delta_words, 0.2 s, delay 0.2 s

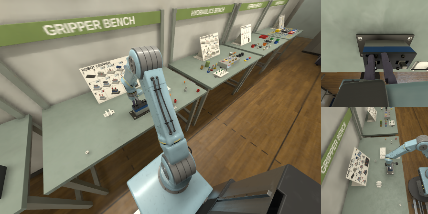R -194 569 571, 1 100 1, 64 -1 77, 15. Base. Camera 665, 0 73 68, 100 0 0

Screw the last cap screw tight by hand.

R right 4 up 18 away 1 tipaway 0 open 12
